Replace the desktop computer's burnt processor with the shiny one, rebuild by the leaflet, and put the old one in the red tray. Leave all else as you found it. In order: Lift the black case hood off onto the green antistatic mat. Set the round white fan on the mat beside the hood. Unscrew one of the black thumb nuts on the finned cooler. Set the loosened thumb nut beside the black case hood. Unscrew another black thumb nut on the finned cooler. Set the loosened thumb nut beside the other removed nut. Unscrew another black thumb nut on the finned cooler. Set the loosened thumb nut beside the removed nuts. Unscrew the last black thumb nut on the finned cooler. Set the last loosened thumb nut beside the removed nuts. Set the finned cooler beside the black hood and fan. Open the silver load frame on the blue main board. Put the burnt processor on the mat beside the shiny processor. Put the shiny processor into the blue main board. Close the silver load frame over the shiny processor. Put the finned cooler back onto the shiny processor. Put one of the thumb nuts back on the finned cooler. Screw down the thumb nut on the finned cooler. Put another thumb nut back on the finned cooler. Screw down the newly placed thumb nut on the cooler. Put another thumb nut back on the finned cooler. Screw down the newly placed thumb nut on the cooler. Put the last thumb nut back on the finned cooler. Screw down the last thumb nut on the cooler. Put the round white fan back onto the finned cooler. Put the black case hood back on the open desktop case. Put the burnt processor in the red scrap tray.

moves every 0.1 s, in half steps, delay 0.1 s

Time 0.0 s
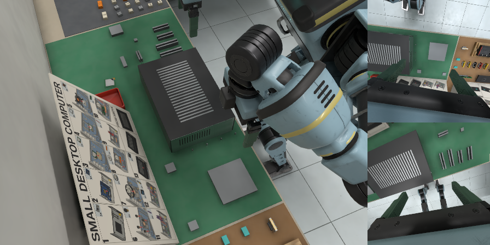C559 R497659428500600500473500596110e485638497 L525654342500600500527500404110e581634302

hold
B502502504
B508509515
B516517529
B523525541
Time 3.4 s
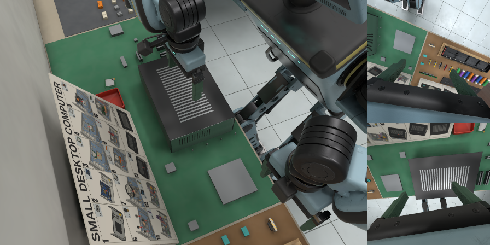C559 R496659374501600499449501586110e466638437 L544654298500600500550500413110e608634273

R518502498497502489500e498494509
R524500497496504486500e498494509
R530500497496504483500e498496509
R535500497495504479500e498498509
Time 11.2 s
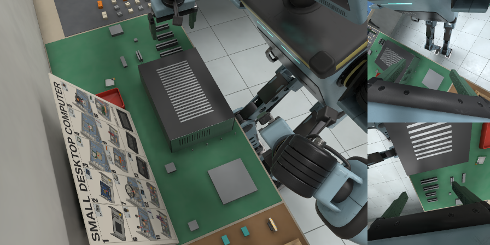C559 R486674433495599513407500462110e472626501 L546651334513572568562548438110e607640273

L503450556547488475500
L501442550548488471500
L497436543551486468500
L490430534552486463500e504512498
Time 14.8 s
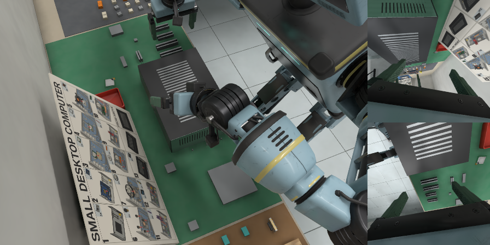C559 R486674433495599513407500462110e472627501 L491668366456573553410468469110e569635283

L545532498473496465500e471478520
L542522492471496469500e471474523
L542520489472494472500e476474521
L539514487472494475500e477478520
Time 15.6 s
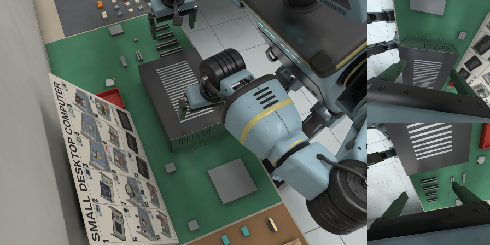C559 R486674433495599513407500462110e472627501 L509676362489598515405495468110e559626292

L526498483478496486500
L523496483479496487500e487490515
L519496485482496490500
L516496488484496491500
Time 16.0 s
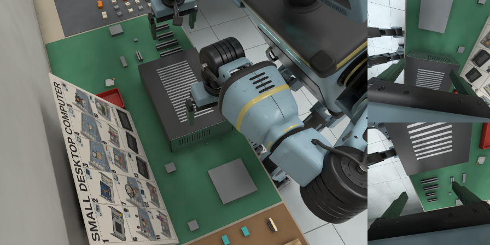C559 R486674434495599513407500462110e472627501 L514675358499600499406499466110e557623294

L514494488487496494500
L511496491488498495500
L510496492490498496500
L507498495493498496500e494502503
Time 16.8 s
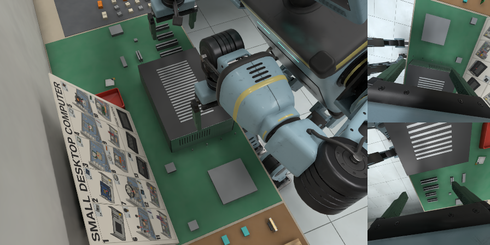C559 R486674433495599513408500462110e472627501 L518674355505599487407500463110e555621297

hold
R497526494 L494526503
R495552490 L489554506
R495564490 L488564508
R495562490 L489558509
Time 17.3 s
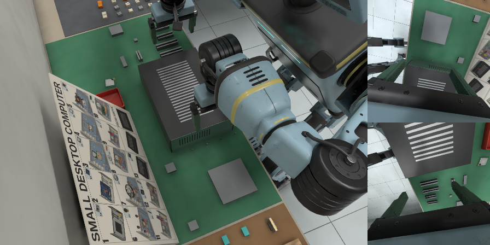C559 R486681432495599513407500462110e470631500 L516681356505599487407500463110e553626297

R498550493 L493546507
R498536496499500499500 L496536504
R498530496 L499532501e494510503
R500528497 L499528501
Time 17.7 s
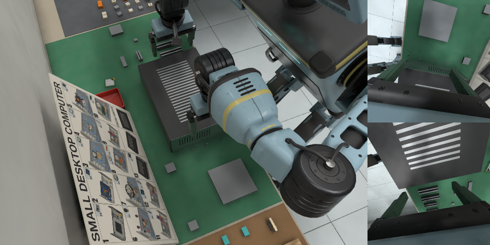C559 R485691431496599513408501462110e469635499 L515691357505599487407500463110e550631298

R499518499 L500516500
L500506500
L500500500
hold
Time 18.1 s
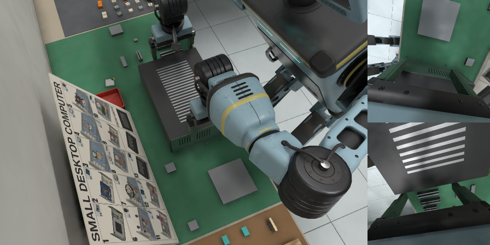C559 R485694431496599513408501462110e469636499 L515694358505599487407500463110e550631298

R501500499
R504498496 L497500506
R505496491 L495500509
R506496487501500501500 L494498513
R508498483 L491496516
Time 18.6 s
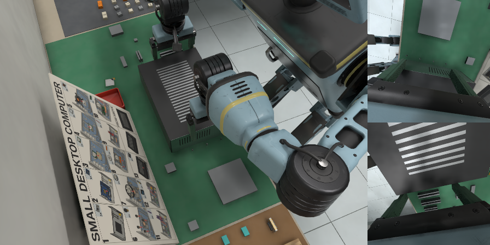C559 R485694430495599513407501462110e468636497 L515694358505599487407500463110e549631299

R506498481 L490496518501500501500
R506496481
R506490481 L490490518
R507480480e498484496 L491480519
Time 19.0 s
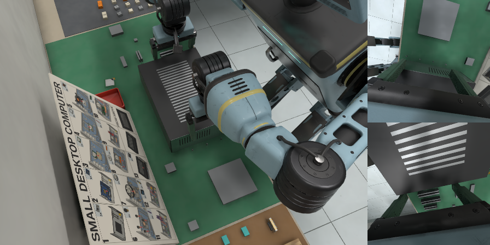C559 R485694430494599516407501462110e467636495 L515694358507599484407500463110e548631300

R510458480e501470496 L491458519
R510440480 L491440519
R508426483 L493428520
R506422484 L491422522
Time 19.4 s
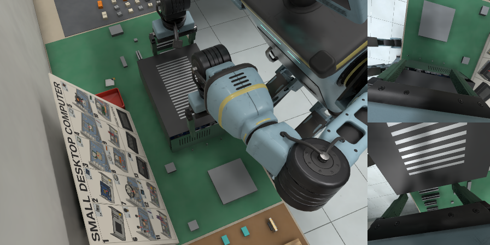C559 R486685430494598517407501462110e468630495 L514685358507598484407501463110e549626300

R506422484 L491422522e506458511
R507428480 L492428517
R515444462 L499440501
R524458438e492462447 L509454478
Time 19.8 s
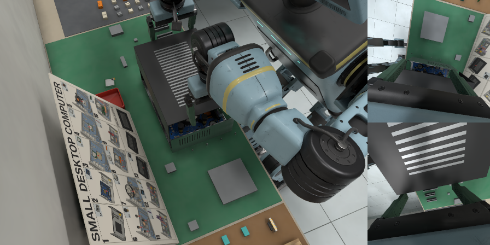C559 R486670429494598516407501463110e469624493 L515671358507598484407500463110e552619300

R538476407e485460412 L523474451
R549488388e486464387 L533488427
R555496380e491470376 L538494416
R553498378e501474374 L539496414
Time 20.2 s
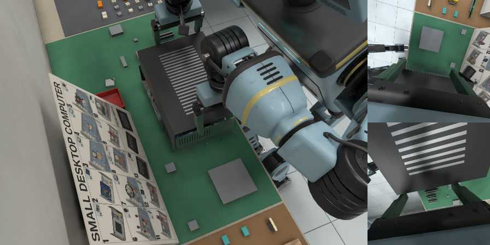C559 R491666416494598517407501463110e467618479 L520666345507598484407500463110e562619292

R552498380e509478376 L540496417
R549496380e515484385 L540496420
R550496378e524488384 L538498419
R553496375e531490388 L535498416
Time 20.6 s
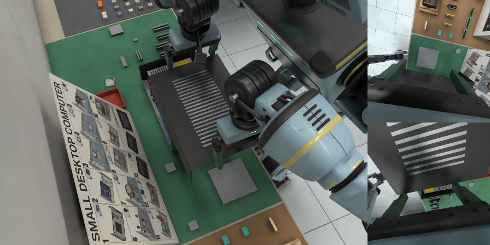C559 R502666392494598517408501462110e470613448 L531666321506599485407500463110e587625278

R556496378e540492390 L537498415
R556498381e546496396 L539496414
R556504384e550502400 L539502414
R552516388e550510408 L534514420
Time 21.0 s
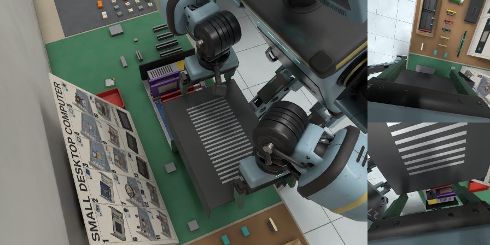C559 R511667370494598517407501462110e479612426 L540666299506599485407500463110e606631274

R541546410e537526426 L523548442
R528576439e517540451 L510580471
R518592462e503546470 L498596496
R513590477e496548480 L492592509
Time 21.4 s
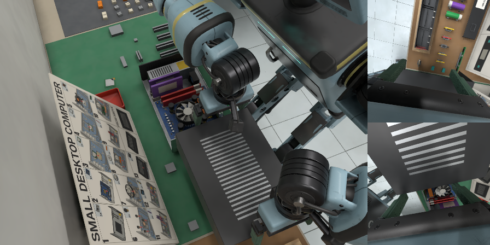C559 R517679357494598517407501462110e483620415 L546679285506599485407500463110e616638273

R510568482e496538486 L491570516
R510542482e498522493 L491546519
R510526482 L491528519
R510520482 L494520519
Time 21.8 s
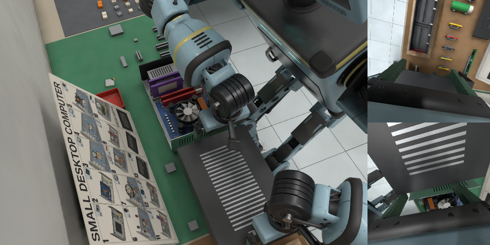C559 R517693357494598517407501462110e482626413 L546693285506599485407500463110e617642273

R510508480 L492508517
L492504517
hold
hold
R502502491 L497502506507498501478
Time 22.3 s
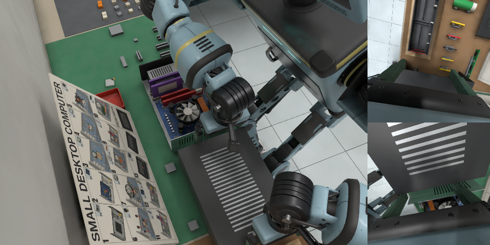C559 R517694357493598516407500463110e483626413 L546694285506599484407499463110e617642273

R499498501 L501500496
R493482510 L501480496
R490464520497502497500 L496460507
R474464544496510499500e472474552 L477466547501500501500
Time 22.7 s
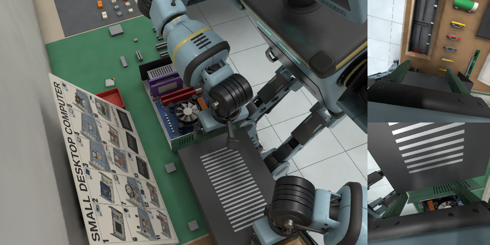C559 R517692358495599513407500462110e480624417 L546692284505599487407500463088e617641273

R455474567496516499500e459474579 L457486580504500501500
R443484581496520499500 L445498596504500501500
R443484584496522499500 L446502599504500501500e411486503
R448484585496522499500 L448502599504500501500e406486509
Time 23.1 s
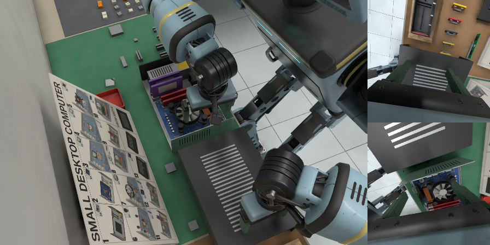C559 R507686372497599510403500474110e471620436 L537689301504599489407500463088e601639273

R449482586496522499500 L448502599504500501500e403488515
R449482589497524500500 L448502599506500503500e405490522
R448482588497524500500 L448500599e404488529
R448484588497522500500 L450498600504500501500
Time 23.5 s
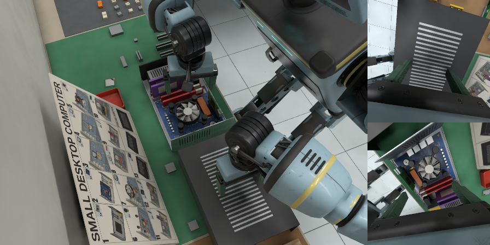C559 R496683391499600507400499491110e466619461 L526689323503600492407500463088e580636278

R447484589496522499500 L450496600506500503500
R445482591496522499500e512508624 L448496599
R444482589497522500500 L450500597504500501500
R442482588497522500500 L448502599506500503500e416492564
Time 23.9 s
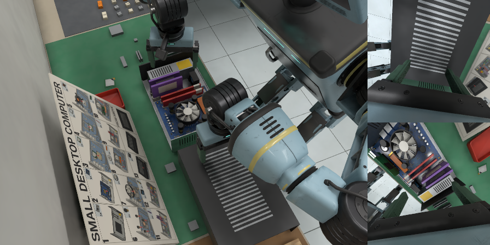C559 R484679410500600503400500508110e468622487 L515688344502600494407500463088e560635289

R445484585494522500500 L447502600
R451486575497520500500 L446502599503500503500
R462490560497516500500 L447506598506500503500
R478494531 L452510583
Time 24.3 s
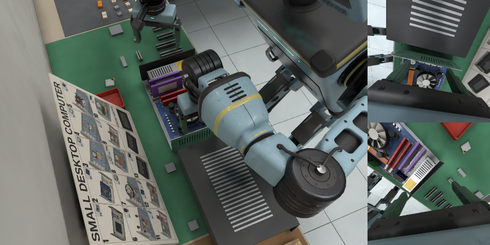C559 R473676427501600500403501523110e474627506 L503689366501600497407500463088e543635304

R491498510 L461514564503500503500
L478510537e478498534
R501500499 Le495496509
hold
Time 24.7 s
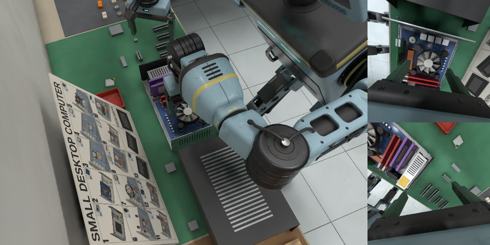C559 R471675430501600500403501525110e475628507 L497691377500600499407500462088e538636312

hold
L499518499
R500500500500502500500 L499536499
L500538500501502499500
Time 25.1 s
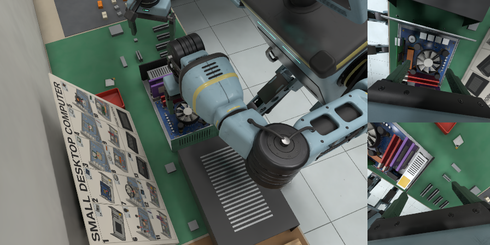C559 R471675430500600500403500525110e475628507 L497694377500600499407500462088e538638312

L500530500
L501526499
L501524499
L501514499
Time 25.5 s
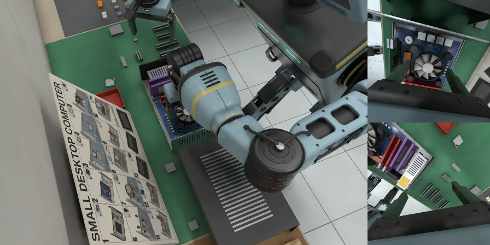C559 R471675430500600500403501526110e475628507 L497700377500600500407500463088e537642312

hold
hold
hold
L500500500500500500479
hold
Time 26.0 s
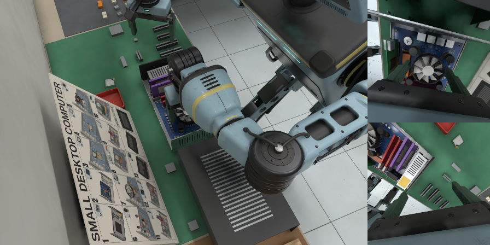C559 R471675430500600500403501526110e475628507 L497701377500600500407500463088e537642312

hold
hold
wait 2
L497496500
L497490500
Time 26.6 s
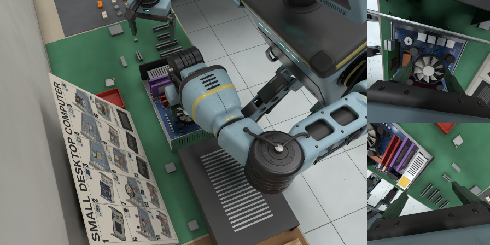C559 R471675430500600500403501526110e475628507 L497701377501600500407501463073e537642312

L499474499
L499458499
L509446484e512466487
L525448458e532468459
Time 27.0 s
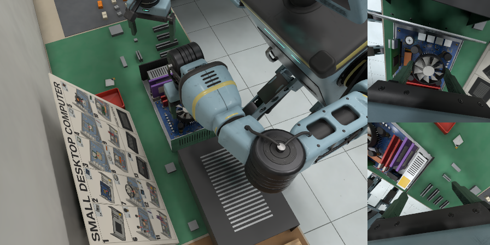C559 R471675430500600500403501526110e475628507 L497695376500600500407500463073e539638311

L540460431e549474439
L551480417
L555492412
L556500411
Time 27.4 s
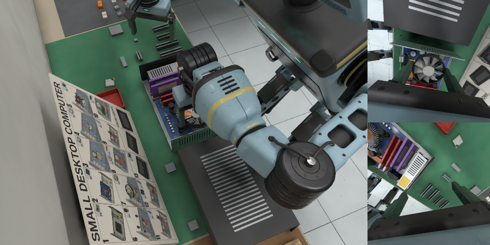C559 R471675430500600499403501526110e475627507 L506688361500600500407500463073e551635296

L555498409
L553500408e589504437
L553502408e592504446
L550500408e595506451
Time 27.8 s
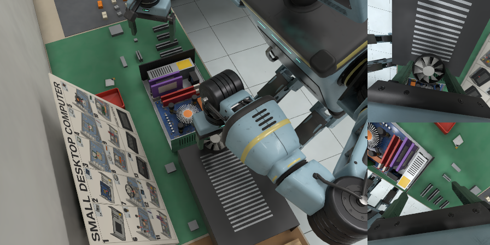C559 R471675430501600500403501526110e475628507 L518688342500600500407500463073e571637282

Re501492499 L552498410e600506458
L556498411e606506463
L552502418
L542512433
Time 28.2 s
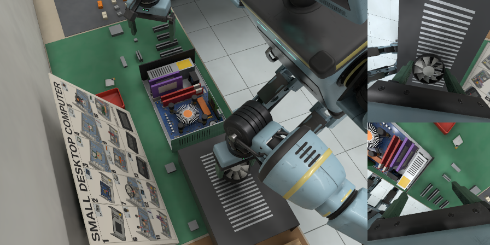C559 R471675430500600499403500526110e475627507 L529687323500600500407500463073e592638275

L526516456
L512518481
L501516496
hold
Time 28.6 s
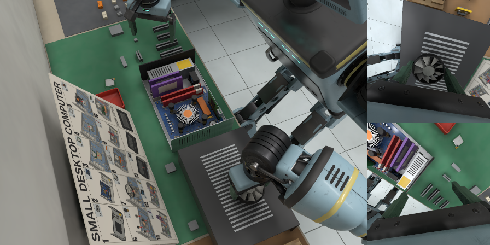C559 R471675430500600500403501526110e475627507 L534691315500600500407500463073e599641273

hold
hold
L500500500501500501514
L500500500500500500513
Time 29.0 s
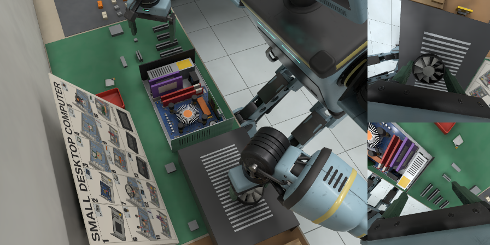C559 R471675430500600500403501526110e475627507 L534691315500600500407500463073e598641273

hold
hold
L500488500
L500464500500504500500
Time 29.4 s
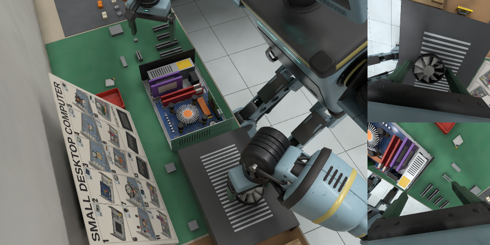C559 R471675430500600500403501526110e475627507 L534691315500600500407500463086e599641273

L492458517501522501500
L480474546500548500500
L468490574500572500500e424486515
L462498590500590500500e409486523
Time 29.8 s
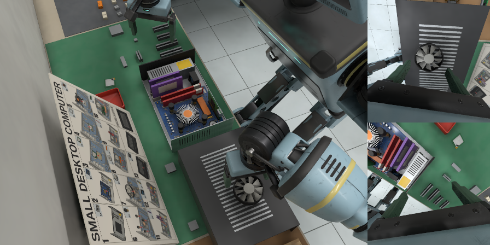C559 R472675430500600500403500526110e475627507 L531685321500600500401500487086e594638274

L458500597500598500500e401490532
L457500601500600500500
L456500603501602501500
L457502601501602501500
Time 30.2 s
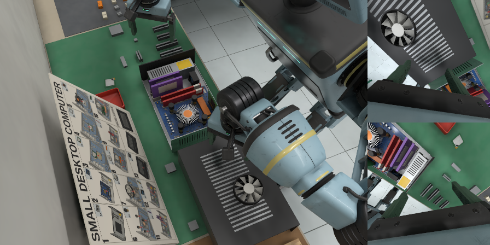C559 R471675430500600500403500526110e475627507 L521685345500600500423500564086e567637284

L457500599500600500500e407498564
L458500600500600500500e412496571
L456498603501600501500e416500578
L454500604501600501500e422504583
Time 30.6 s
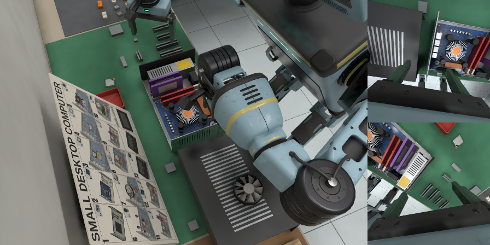C559 R472676430501600500403501526110e475627507 L512685367501600500487500599086e548637299

L454500596501602501500
L461508586500602500500
L468522571501594501500
L476538554501576501500
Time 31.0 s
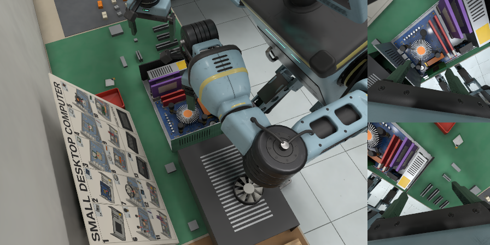C559 R471675430500600500403500526110e475627507 L503686386501600500557500582086e535639316

L486538530501548501500
L494520513501522501500
hold
L500500497500500500500
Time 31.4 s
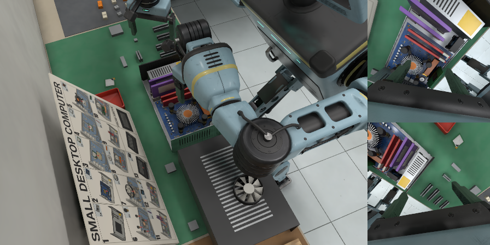C559 R471675430500600500403500526110e475627507 L501691390500600500574500567086e533643320

hold
hold
L500504500500500500460
L503510500500500500460
L503512500500500500460e500496500
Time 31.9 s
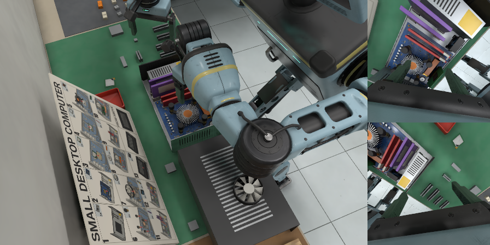C559 R471675430500600500403501526110e475627507 L501692390500600500574500567078e533644319

L503510500500500500460e500496500
L503508500500500500472
L501510499
L501514499
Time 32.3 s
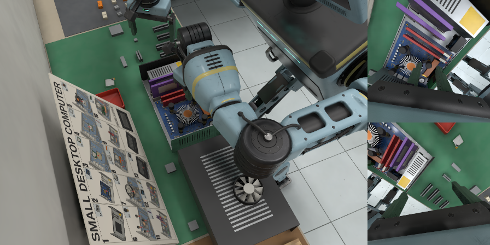C559 R471675430500600500403501526110e475627507 L502694389500600500574500567028e533644319

L501518499
L500524500
L500528500
L500520500
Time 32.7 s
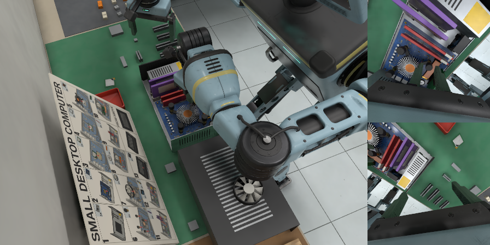C559 R471675430500600500403501526110e475627507 L502698389501600500574500567028e533645319

hold
hold
hold
L500498500500490500483
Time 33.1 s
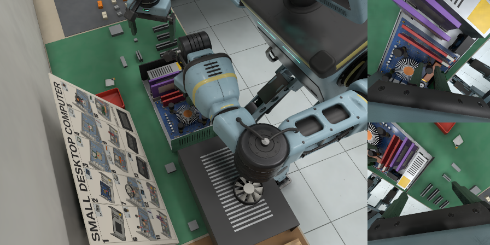C559 R471675430500600500403501526110e475627507 L502700389501600500574500567028e533647319

L500498500500474500500
L500500500500440500500
L500500500500406500500
L500500500500388500500e500496500
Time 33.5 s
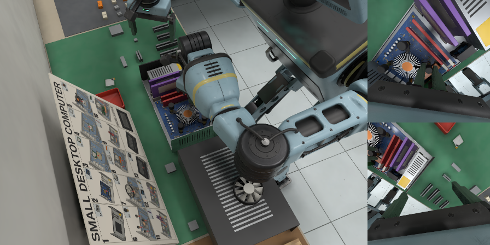C559 R471675430500600500403501526110e475627507 L502700389501600500549499587017e533647319

L500500500500384500500
L500500500500384500500
L500500500500386500500
L500500500500384500500e500496500
